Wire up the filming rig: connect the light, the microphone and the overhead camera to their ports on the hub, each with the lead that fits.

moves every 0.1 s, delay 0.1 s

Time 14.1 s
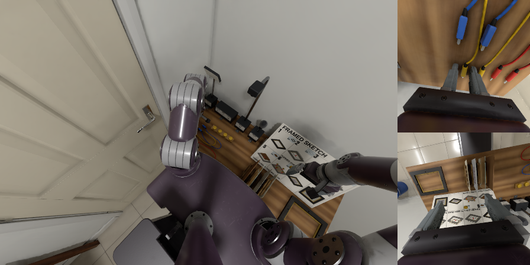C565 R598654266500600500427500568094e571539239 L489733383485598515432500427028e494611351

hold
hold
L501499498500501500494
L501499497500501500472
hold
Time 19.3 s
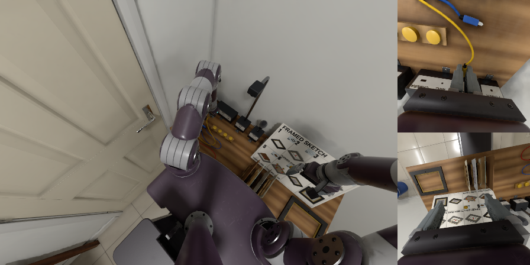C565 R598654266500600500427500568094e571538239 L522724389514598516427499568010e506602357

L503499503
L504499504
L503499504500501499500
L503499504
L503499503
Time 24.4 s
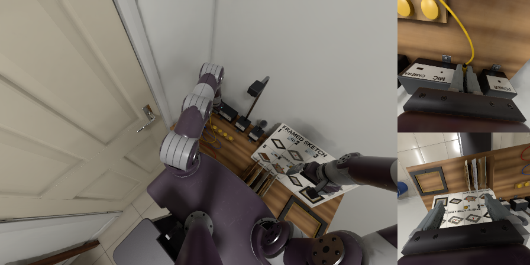C564 R598654266500600500427500568094e571539240 L530724398514598514428501569010e510606360

hold
hold
hold
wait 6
L501499504
hold
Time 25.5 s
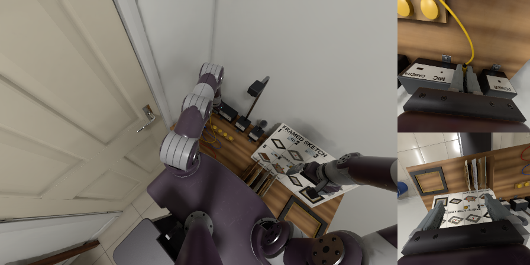C564 R598654266500600500427500568094e571539240 L530724398515598514428501569010e510606360

hold
L501500504
hold
L500499503
hold
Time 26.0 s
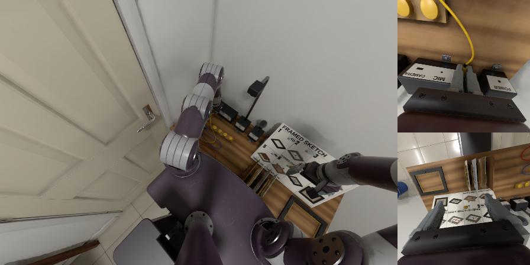C564 R598654266500600500427500568094e571539240 L530724398515598514428501569010e510606360

L500499503501499500500
hold
L499499502
hold
L499500502
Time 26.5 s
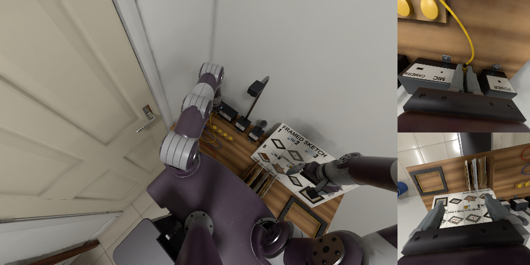C564 R598654266500600500427500568094e571539239 L529724398515598514428501569010e510606359

hold
hold
L499500501
L498500501
hold
hold
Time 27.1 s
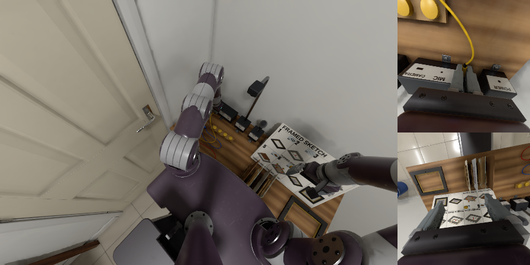C564 R598654266500600500427500568094e571539239 L529724398515598514428501569010e510606359

L498499500
L497499500
hold
hold
hold
L496500499
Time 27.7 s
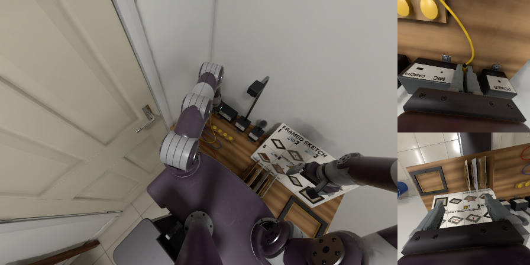C564 R598654266500600500427500568094e570538239 L529724398515598514428501569010e509605359

hold
hold
hold
L496500498
hold
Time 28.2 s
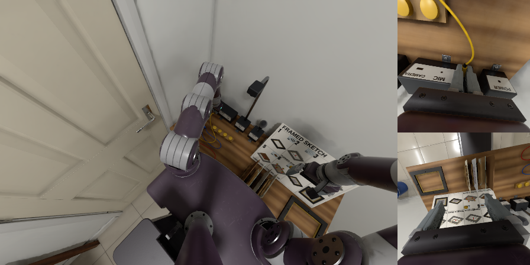C565 R597654266500600500427500568094e570538239 L529724398515598515428501569010e509605359

hold
L495500498
hold
hold
L499499499500500500500
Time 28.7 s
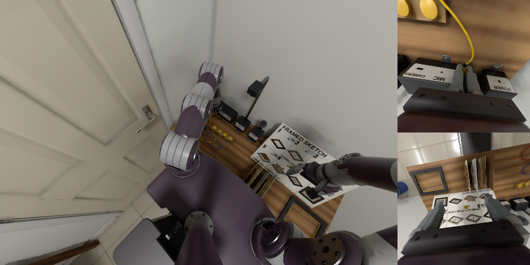C565 R597654266500600500427500568094e570538239 L529724397515598515428501569010e509605359

hold
hold
hold
L500499499500500500500
hold
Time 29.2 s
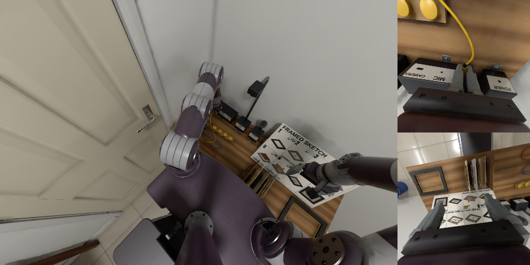C565 R598654266500600500427500568094e570538239 L529724397515598514428501570010e509605359

hold
hold
L500499499500500500518
hold
hold
hold
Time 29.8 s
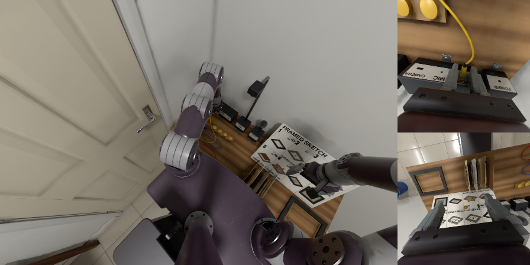C565 R598654266500600500427500568094e571538239 L529724397515598514428501570028e510605359

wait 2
L499498498
L496495497
L494491496501499501500
L495485496
L496482495
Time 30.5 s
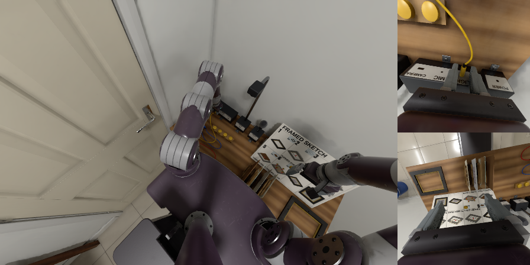C565 R598654266500600500427500568094e571538239 L528722397515598515428500569028e509603359

L497484495
L498489496
L498494498
hold
hold
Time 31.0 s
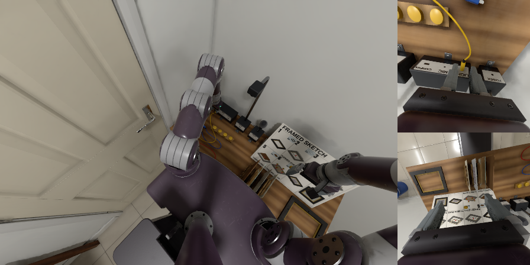C565 R598654266500600500427500568094e571538239 L527715396514598515428500569028e508596358

hold
L498498497500497500500
L495497496500495500500
L493496496500493500500
L491495495500490500500
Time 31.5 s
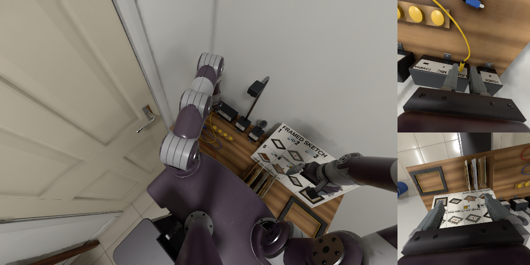C565 R598654266500600500427500568094e571538239 L525715395514598516424500565028e508595358

L488495492500487500500
L486495491501486500500
L486496491501485499500
L485497490500484499500
L484497490500485500500
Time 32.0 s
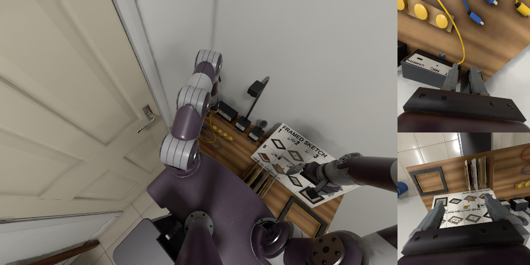C565 R598654266500600500427500568094e571539239 L518712391509598520408501540028e505591356

L484498490500485500500
L485499491500484500500
L485498491500484501500
L484498490500485501500
L484499490500485500500
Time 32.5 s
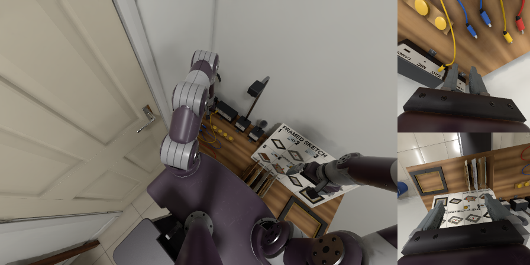C565 R598654266500600500427500568094e571539239 L509712387502598522401500511028e502589353

L484499490501485500500
Re500499500 L484499490501484500500e494501491
L485501490500484500500
L485502491500485501500
L486503491501485501500
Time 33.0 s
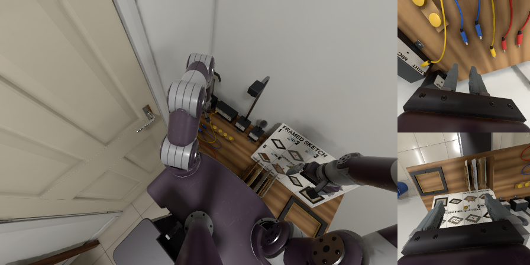C564 R598654266500600500427500568094e571538239 L502712383497597522401500483028e499589350

L486504490501484501500
L485505491501484501500
Re500499500 L485507490500485500500e495508495
L486508491500485500500
L486509492501485501500
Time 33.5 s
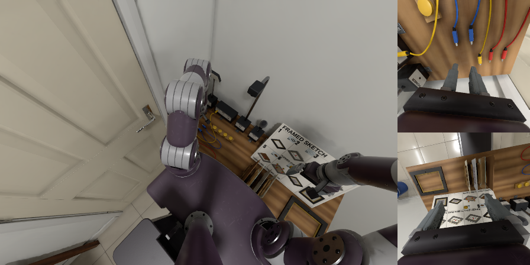C565 R598654266500600500427500568094e571538239 L494715379489597521411500455028e496592347

L486509491501484501500
L486509490501485500500
L488508491501487500500
L490506492500489500500
L492504494500492500500
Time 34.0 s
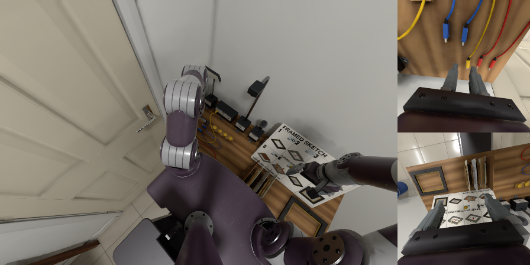C565 R598654266500600500427500568094e571538239 L487721374483597518427500432028e494597346

L495502496501495501500
L497501498501497501500
L499500498500499500500
L500499499
hold
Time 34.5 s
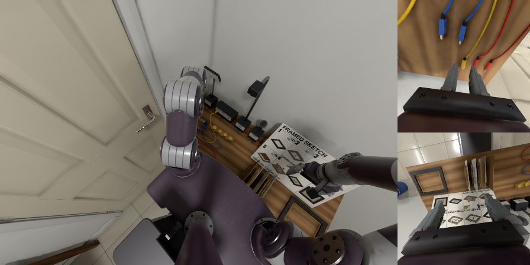C565 R598654266500600500427500568094e571538239 L485722373481597517432500427028e493599346

hold
L499501499
L498503500500500500503
L496505501
L496506503500500500497
L496508503
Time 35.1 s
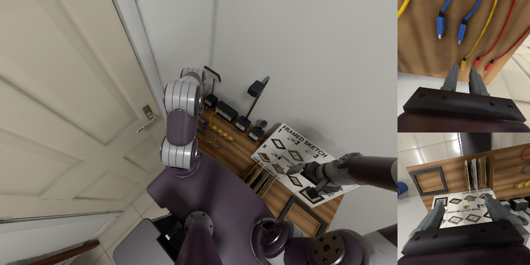C564 R598654266500600500427500568094e571538239 L483725374481597517432500427028e492602347

L496510502501501500496
L497511501501501500506
L498510500
L499509500
L499508499
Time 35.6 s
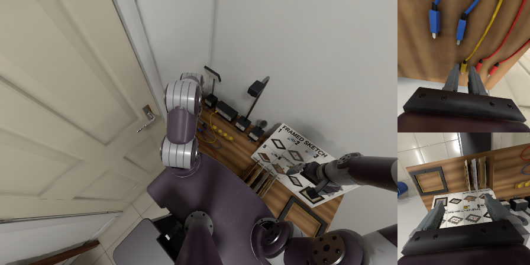C565 R598654266500600500427500568094e571538239 L482731375481597517431500427024e491607348

L500506499
L500504499
hold
hold
hold
L500499499500500500495
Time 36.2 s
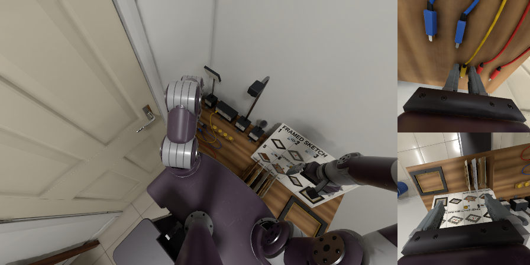C564 R598654266500600500427500568094e571538239 L482733375481597518431500427024e491610348

hold
hold
hold
L500499498500500500481
hold
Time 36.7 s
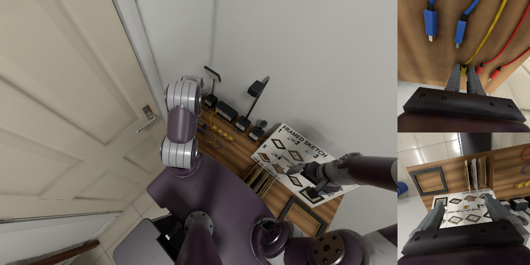C565 R598654266500600500427500568094e571538239 L482733375481597517431500427011e491610348

hold
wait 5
L500493499500501500500
L501486499501503500500
L502478498501505500500
L503472498500506500500
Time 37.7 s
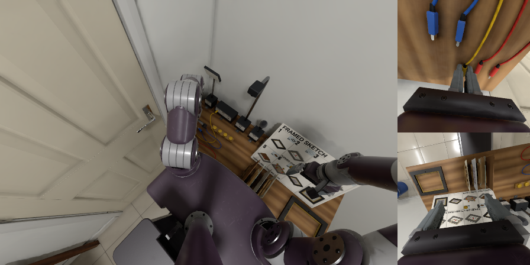C565 R598654266500600500427500568094e571538239 L482730375482597518430500429010e491607346

L503466498499507500500
L502462499499509500500
L502462499500510500500
L503465498500510501500
L502467498500510501500
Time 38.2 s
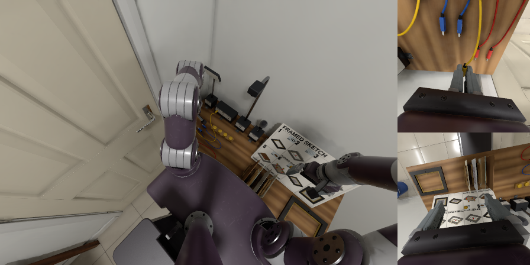C565 R598654266500600500427500568094e571538239 L484712375485597521420501440010e490589343

L501469499499511500500
L500472500499514500500
L501474501500515500500
L502474501500515500500
L502474501500515500500
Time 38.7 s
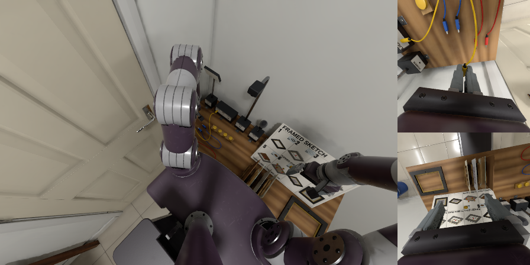C565 R598654266500600500427500568094e571538239 L485695375490596525408500461010e488574339

L502476503500515500500
L503477504499514500500
L504477505499514500500
L504478506500515500500
L504480506500515500500
